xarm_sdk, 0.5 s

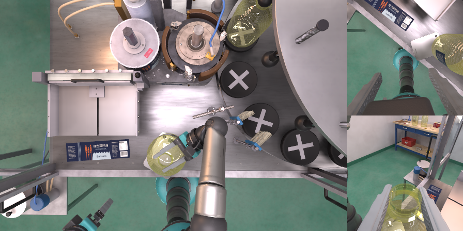R 306 -235 421, 15 90 -41, 98 -18 -2, 44. L 339 -18 527, 0 0 -100, 0 -100 0, 80. Camera 368 -388 1192, 3 1 -100, -71 -71 -3
right.set_servo_cartesian([305.7, -235.2, 420.8, -177.0, -66.0, 77.1])
right.set_gripper_position(470)
left.set_servo_cartesian([339.1, -18.4, 527.0, 180.0, 0.0, 0.1])
left.set_gripper_position(850)

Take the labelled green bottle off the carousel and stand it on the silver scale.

right.set_servo_cartesian([279.4, -168.1, 312.8, -178.6, -65.0, 88.1])
right.set_gripper_position(364)
left.set_servo_cartesian([338.9, -18.2, 527.1, 180.0, 0.0, 0.1])
